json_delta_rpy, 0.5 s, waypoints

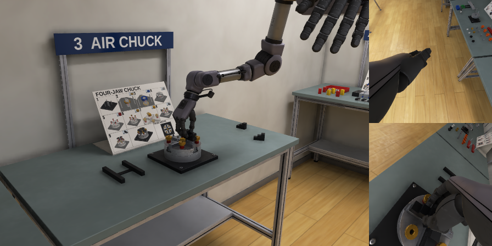R 387 -344 979, -20 -6 -98, 93 31 -21, 16, tips 15 32 124, 22 64 125, 5 63 125, -12 43 56, -28 40 51. L 447 331 1402, -6 -50 -87, -78 -52 35, 29, tips 55 -104 74, 30 -143 97, 5 -154 102, -20 -144 98, -44 -120 88. Base. Camera 926 775 1410, -40 -86 -30, -91 42 1

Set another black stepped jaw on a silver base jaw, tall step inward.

{"right": {"position": {"x": 0.3, "y": -1.3, "z": -5.5}, "rotation": {"roll": 1.0, "pitch": -1.5, "yaw": -0.5}, "grip": 0.01, "thumb": {"thumb_x": 5.1, "thumb_y": 36.0, "thumb_z": -17.9}, "index": {"index_x": -2.0, "index_y": -22.0, "index_z": -9.0}, "middle": {"middle_x": 0.0, "middle_y": -19.9, "middle_z": -10.0}, "ring": {"ring_x": 0.1, "ring_y": 0.0, "ring_z": -0.1}, "little": {"little_x": 0.2, "little_y": 0.1, "little_z": 0.0}}, "left": {"position": {"x": 0.1, "y": -0.3, "z": -0.1}, "grip": 0.30, "thumb": {"thumb_x": 0.1, "thumb_y": 0.0, "thumb_z": 0.0}, "index": {"index_x": 0.4, "index_y": 0.5, "index_z": 0.8}, "middle": {"middle_x": 0.0, "middle_y": 0.3, "middle_z": 0.2}, "ring": {"ring_x": 0.2, "ring_y": 0.1, "ring_z": 0.2}, "little": {"little_x": 0.0, "little_y": -2.1, "little_z": -3.1}}, "base": {"forward": 0.1, "left": -0.2, "turn_left": 0.0}}
